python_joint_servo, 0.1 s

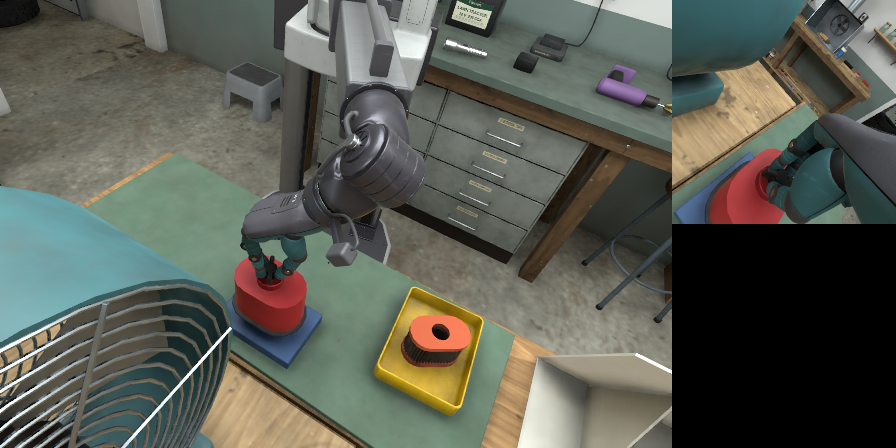R joints -17 91 265 -36 -100 102, 781 113 154, 0 0 -100, 4 -100 0, 9, tips 16 35 122, 24 59 122, 6 59 123, -8 28 64, -17 31 56. Torso joints 706. Camera 1111 240 610, -70 -10 -71, -28 95 13
arm.servo_j([-0.303, 1.583, 0.265, -0.628, -1.737, 1.781])
arm.gripper.move(0.009)
arm.move_thumb(0.016, 0.035, 0.122)
arm.move_index(0.024, 0.059, 0.122)
arm.move_middle(0.006, 0.059, 0.123)
arm.move_ring(-0.008, 0.028, 0.064)
arm.move_little(-0.017, 0.031, 0.056)
torso.move(0.706)

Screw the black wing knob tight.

arm.servo_j([-0.299, 1.583, 0.284, -0.608, -1.828, 1.896])
arm.gripper.move(0.000)
arm.move_thumb(0.018, 0.049, 0.117)
arm.move_index(0.023, 0.053, 0.121)
arm.move_middle(0.006, 0.052, 0.119)
arm.move_ring(-0.008, 0.029, 0.063)
arm.move_little(-0.017, 0.031, 0.057)
